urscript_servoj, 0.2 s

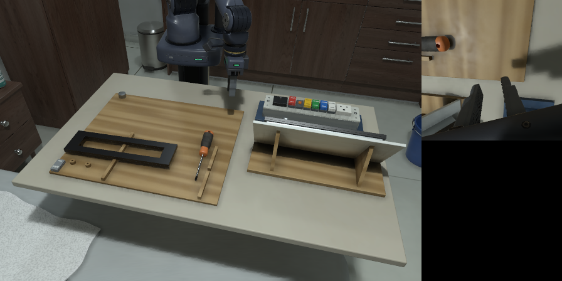R joints -30 46 70 -5 59 110, 550 260 127, 12 -2 -99, -97 -21 -12, 29. Torso joints 492. Base. Camera 1504 320 715, -76 -10 -64, -14 99 0
servoj([-0.5177, 0.8043, 1.2144, -0.0919, 1.0248, 1.9252])
rq_move(187)
set_torso([0.492])
set_base([0.000, 0.000, 0.0000])

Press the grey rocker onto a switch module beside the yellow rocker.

servoj([-0.4141, 0.7931, 1.2437, -0.1101, 0.9587, 1.6846])
set_base([0.000, 0.000, -0.0001])
